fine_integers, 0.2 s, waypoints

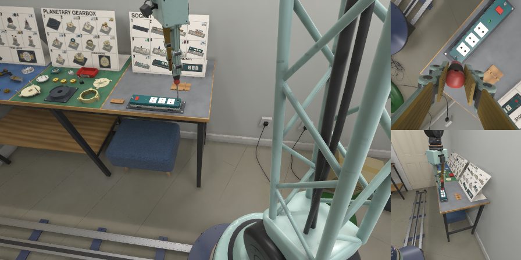R 673 61 216, 0 0 -100, 99 15 0, 31. Base. Camera 52 186 591, 61 -20 -77, -32 -95 0
67326,6109,21562,20506,23742,-13,3071,0,0,0

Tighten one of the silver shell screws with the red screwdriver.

67450,6153,21363,24614,19492,30,2184,7,14,-1
